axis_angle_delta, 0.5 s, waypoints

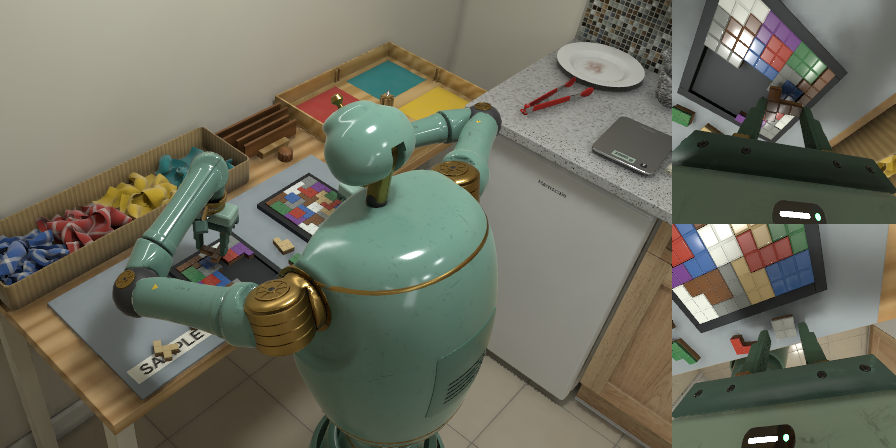R 350 -271 47, -1 0 -100, -9 -100 0, 40. L 488 64 70, 0 0 -100, 91 42 0, 47. Base. Camera -439 812 1215, 46 -59 -67, -73 -67 9

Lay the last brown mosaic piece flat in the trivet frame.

right position: 0.0 0.0 0.0
left position: -1.9 -1.4 -0.3; rotation: 0.00 0.00 -1.00 20.4; gripper: 4.4
base: 0.0 0.0 0.0
